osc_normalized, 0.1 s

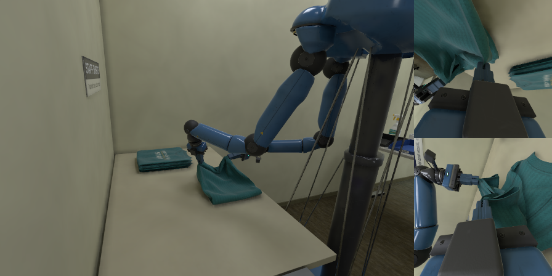R 475 70 143, 47 86 -20, 37 -40 -84, 2. L 564 221 139, 10 -42 -90, 97 25 -1, 4. Base. Camera -173 1025 571, 63 -73 -27, -75 -66 3

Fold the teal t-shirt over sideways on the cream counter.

[0.002, -0.031, -0.026, 0.030, 0.017, -0.001, 1.00, 0.000, -0.005, 0.001, -0.005, 0.013, 0.018, 1.00, 0.000, 0.000, 0.000]
